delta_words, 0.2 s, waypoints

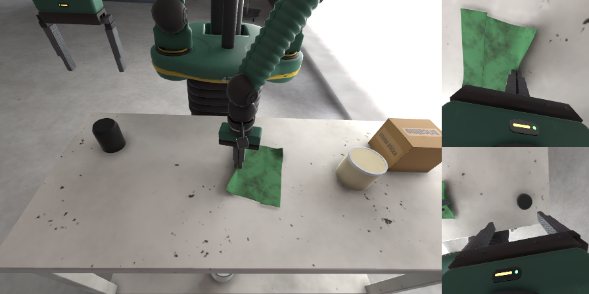R -293 252 485, 0 100 0, -100 0 -3, 110. L 80 514 397, 7 100 -2, -97 7 24, 2. Base. Camera 531, 3 74 67, 100 -4 0

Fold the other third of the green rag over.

R right 0 L right 18 up 25 near 4 tipaway 3 tipleft 11 close 2
